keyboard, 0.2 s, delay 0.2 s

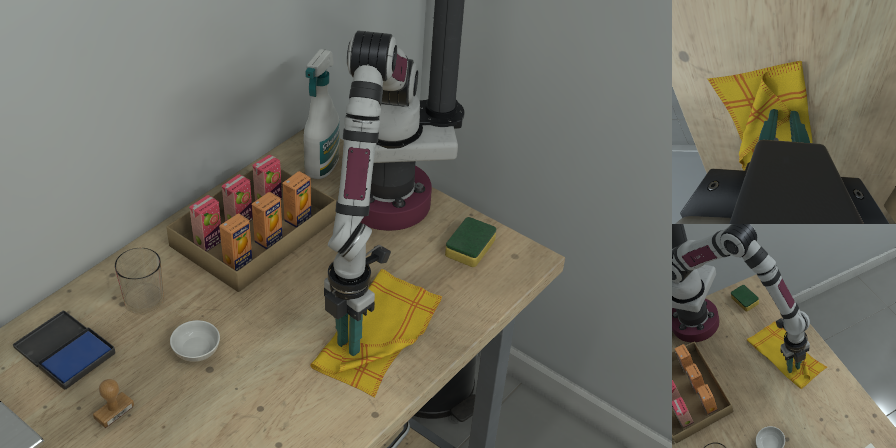R 18 1330 1195, 0 100 0, -69 0 72, 18. Camera 2245, 0 66 75, 100 0 0

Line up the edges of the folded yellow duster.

> x11
